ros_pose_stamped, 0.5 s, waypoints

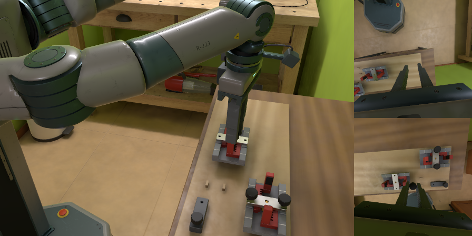R 642 220 146, 0 0 -100, 7 -100 0, 24. L 491 501 186, 0 0 -100, -29 96 0, 33. Base. Camera 836 -337 608, -42 69 -59, 85 52 -1
right_pose: {position: {x: 0.6417, y: 0.2197, z: 0.1457}, orientation: {x: -0.999, y: -0.036, z: 0.001, w: 0.002}}
right_gripper: {position: 0.0241}
left_pose: {position: {x: 0.4906, y: 0.5010, z: 0.1865}, orientation: {x: 0.148, y: -0.989, z: 0.002, w: 0.002}}
left_gripper: {position: 0.0327}
base: {forward: 0.0000, left: 0.0000, turn_left: 0.000}

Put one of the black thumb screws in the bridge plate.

right_pose: {position: {x: 0.6430, y: 0.2368, z: 0.1457}, orientation: {x: -0.993, y: -0.120, z: -0.002, w: 0.003}}
right_gripper: {position: 0.0214}
left_pose: {position: {x: 0.4910, y: 0.5007, z: 0.1871}, orientation: {x: 0.148, y: -0.989, z: -0.003, w: 0.003}}
